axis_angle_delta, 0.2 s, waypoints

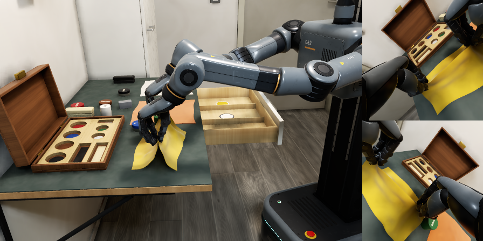R 755 10 890, 0 0 -100, 99 -12 0, 0, tips 17 34 122, 23 46 123, 6 45 123, -13 48 121. L 805 170 891, 1 0 -100, -89 45 -1, 0, tips 16 -35 124, 24 -49 125, 6 -48 125, -13 -47 121. Base. Camera 956 946 1296, -26 -87 -41, -95 30 -4

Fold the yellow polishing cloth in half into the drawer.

right position: -0.4 0.1 2.1; rotation: -0.72 0.64 0.28 0.1; thumb: 0.3 2.3 -0.9; index: -0.1 -1.3 -0.6; middle: 0.0 -0.5 -0.3; ring: 0.0 0.0 0.0
left position: -0.4 0.2 2.0; rotation: 0.74 0.62 -0.28 0.1; gripper: 0.0; thumb: 0.4 -3.0 -1.3; index: -0.1 1.7 -0.8; middle: 0.0 0.8 -0.5; ring: 0.0 -0.1 0.0
base: 0.0 0.0 0.0
